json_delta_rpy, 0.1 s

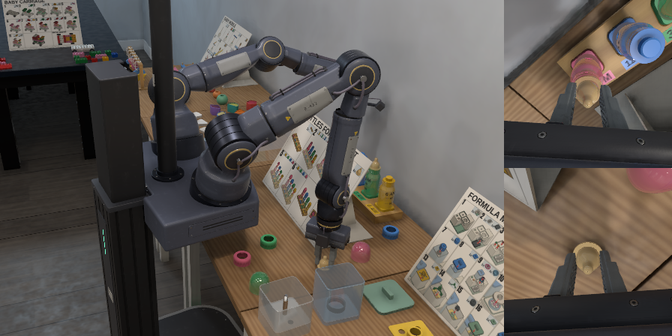R 300 -312 20, 0 0 -100, 54 -84 0, 28. L 670 71 147, 0 0 -100, -79 -62 0, 28. Base. Camera -490 -1265 954, 44 76 -47, 87 -49 3

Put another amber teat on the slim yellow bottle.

{"right": {"position": {"x": 0.1, "y": -0.1, "z": 4.7}, "grip": 0.20}, "left": {"grip": 0.20}}
